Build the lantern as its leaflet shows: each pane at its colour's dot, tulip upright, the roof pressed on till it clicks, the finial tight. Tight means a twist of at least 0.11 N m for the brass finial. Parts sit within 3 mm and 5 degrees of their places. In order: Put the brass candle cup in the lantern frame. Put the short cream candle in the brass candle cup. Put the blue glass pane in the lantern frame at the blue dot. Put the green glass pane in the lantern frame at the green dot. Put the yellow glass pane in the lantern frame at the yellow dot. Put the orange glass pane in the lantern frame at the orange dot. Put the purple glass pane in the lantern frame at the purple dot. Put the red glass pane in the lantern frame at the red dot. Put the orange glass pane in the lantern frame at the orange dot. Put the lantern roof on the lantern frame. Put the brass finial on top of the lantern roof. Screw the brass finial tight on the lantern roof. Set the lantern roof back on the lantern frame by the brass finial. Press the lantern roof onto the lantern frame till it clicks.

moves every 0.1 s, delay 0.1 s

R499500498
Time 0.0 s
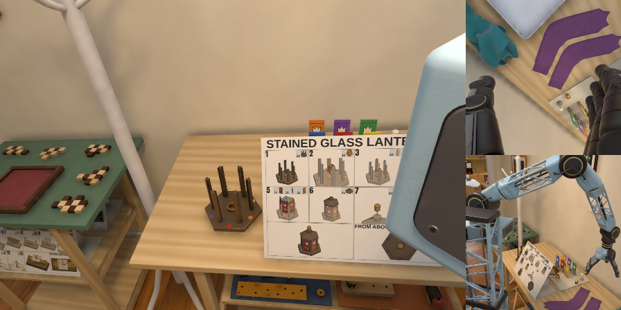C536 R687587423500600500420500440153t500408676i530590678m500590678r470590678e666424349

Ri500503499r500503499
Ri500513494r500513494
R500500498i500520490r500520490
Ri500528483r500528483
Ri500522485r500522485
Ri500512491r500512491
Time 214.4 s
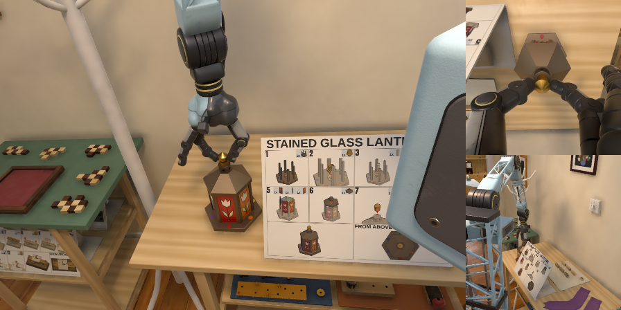C536 R483615411500600500405500532021t500475675i530598675m500519678r470605672e498437367

R500500497500555500500
R500500497500556500500r500496502
R500500497499556500500
R500500497500556500500i500499500r500495503e484514488
R500501497500555500500
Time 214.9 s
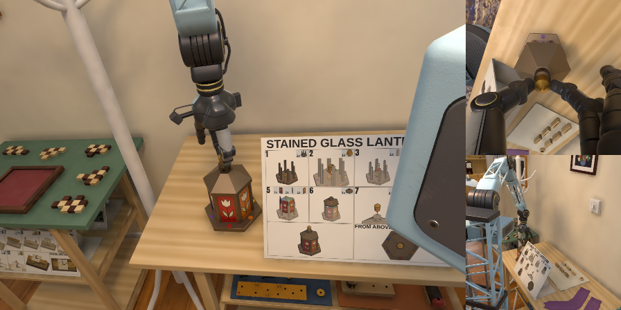C536 R483615411500600500475500597021t500475675i530597676m500519678r470602673e489440359

R499500497500553500500
R499500497500551500500i500499500r500499500
R499501497500550500500e486517489
R499501497500548500500t500506498m500489496
R499500497500541500500t500502500m500496499r500501500
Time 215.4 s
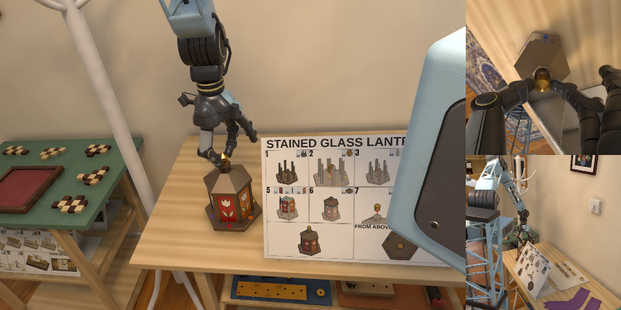C536 R484615410500600500564500577021t500475675i530595676m500519678r470598675e479445348

R499500498500531500500t500499500i500501500m500499500
R499500498500518500500m500500499
Rt500499500m500500499
Rt500499500m500501500
R500501498t500497500m500502500
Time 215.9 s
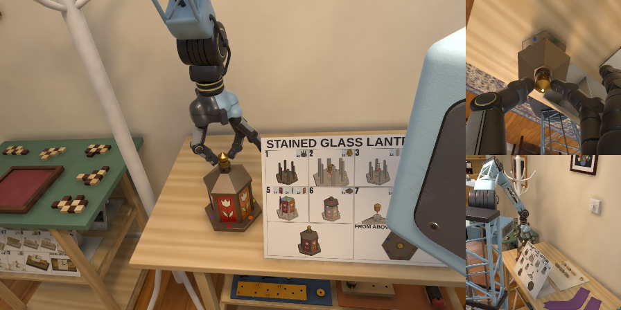C536 R483615410500600500592500540025t500474676i530596676m500522678r470599675e475448344

Rt500495500i500509495m500506500r500508495
Rt500496500i500517490m500507500r500513492
Rt500498500i500517490m500504500r500514491
R500500498500493500500i500516489r500514490e504506510
R500500499500481500500i500513490r500512491
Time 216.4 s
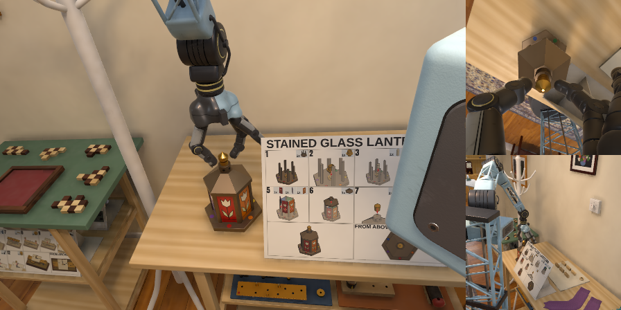C536 R483615410500600500591500541035t500470676i530612667m500528678r470612667e475448344

R500500499501468500500i500510492r500510492
R499500499501458500500r500506495
R500501499500453500500i500503497r500503497
R499500499500450500500e520496528
R500500499500449500500i500501499
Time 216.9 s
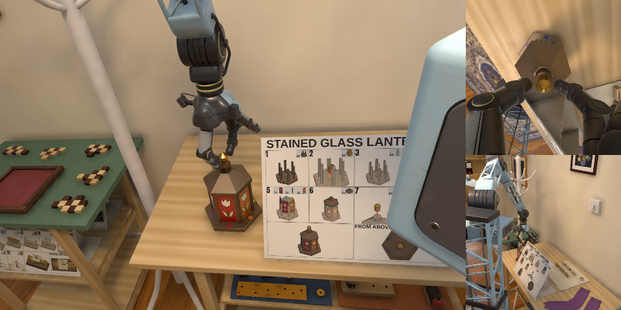C536 R483615410500600500547500588035t500470676i530623658m500528678r470623658e480444349

R500500498500447500500r500503497
R499500498500445500500
R499500499500443500500r500505496
R499500498500442500500
R499501497500441500500r500503497
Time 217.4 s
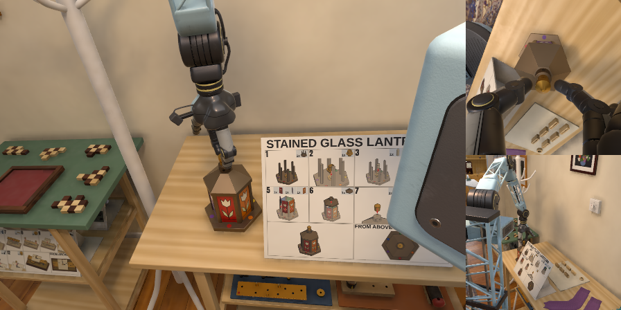C536 R483615410500600500453500588035t500470676i530624657m500528678r470624658e490439359

R499500498500441500500t500501500m500499500
R499500498500442500500m500498500r500499501e523502524
R499500498500444500500t500504499i500497503m500493498r500496503
R499501497500452500500t500502500i500501500m500498500r500499500
R500500499500462500500t500504500i500501500m500496500r500501499
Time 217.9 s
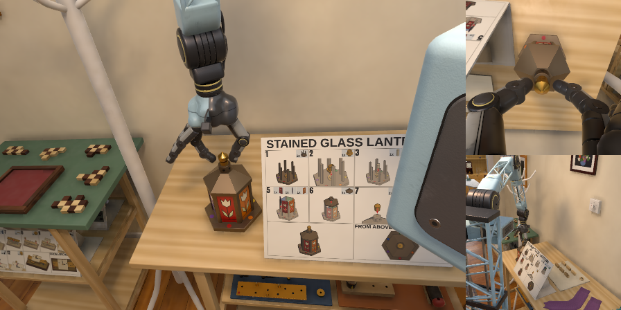C536 R483615410500600500400500505030t500472675i530623658m500524677r470623658e499437367

R500500499500478500500t500504501m500497501
R500500498500491500500t500504500m500496500
Rt500499500m500495500
R499501498m500495500
Rt500502499m500499499
